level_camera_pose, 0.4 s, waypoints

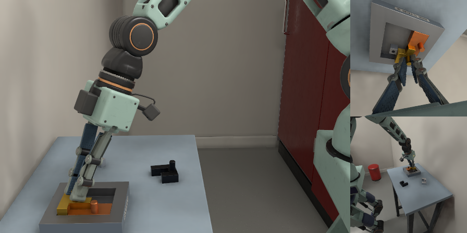R -172 341 604, -36 90 -26, 58 0 -81, 12. Camera 408, 0 33 94, 100 0 0
R457585401464590474558500419012

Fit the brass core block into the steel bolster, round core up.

R457588401465590474559500419000
